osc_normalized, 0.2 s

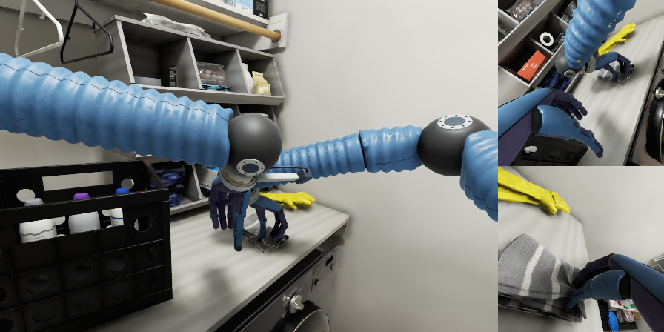R 734 115 32, 3 -9 -100, 33 -94 9, 24, tips 15 22 145, 23 62 142, 6 61 142, -11 57 138. L 489 205 173, 8 3 -100, -93 -37 -9, 58, tips 15 -5 144, 23 -77 142, 6 -78 142, -11 -78 137. Camera 26 175 432, 97 1 -24, 2 -100 5

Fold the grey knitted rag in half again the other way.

[-0.009, 0.021, 0.007, 0.030, 0.018, 0.000, -0.07, 0.000, -0.099, -0.010, 0.000, 0.101, -0.005, 0.000, 0.096, -0.005, 0.000, 0.098, -0.004, 0.000, 0.000, 0.000, 0.000, 0.000, 0.000, 0.01, 0.000, 0.000, 0.000, 0.000, 0.000, 0.000, 0.000, 0.000, 0.000, 0.000, 0.000, 0.000]
